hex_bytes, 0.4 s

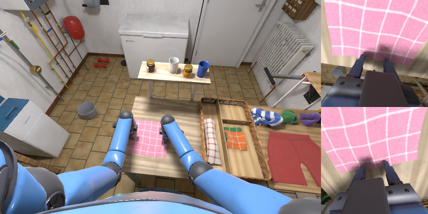R 40 890 384, 0 100 0, 10 0 99, 56. L -193 890 415, 0 100 0, -10 0 -99, 56. Base. Head 6 54. Camera 918, 0 81 58, 100 0 0

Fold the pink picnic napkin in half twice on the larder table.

80380C87B8008008006758127FB86180080080066A800800800800800
